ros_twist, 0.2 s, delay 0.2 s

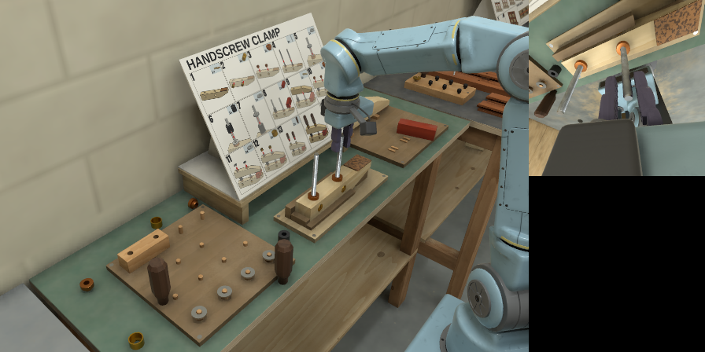R 461 -33 147, 0 0 -100, -19 -98 0, 20. Base. Camera 15 723 665, 54 -62 -57, -76 -65 0

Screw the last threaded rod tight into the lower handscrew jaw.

twist: {linear: {x: -0.015, y: -0.010, z: 0.000}, angular: {x: 0.00, y: 0.00, z: 1.81}}
gripper: {position: 0.020}
cmd_vel: {linear: {x: 0.000, y: 0.000}, angular: {z: 0.00}}
